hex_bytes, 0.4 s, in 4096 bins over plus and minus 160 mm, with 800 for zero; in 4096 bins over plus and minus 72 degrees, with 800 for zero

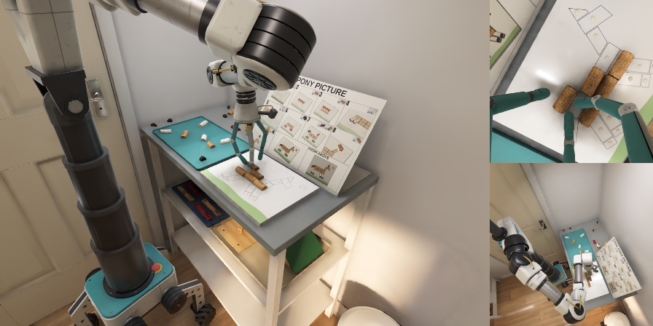R 16 490 759, 6 99 -8, -77 0 -64, 33, tips 0 -42 198, 9 5 200, -15 4 201. Base. Camera 532, 0 55 84, 100 0 0

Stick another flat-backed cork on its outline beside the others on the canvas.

7EA64D85F80677980DD098007DE80F80080080083B8047EE800800800
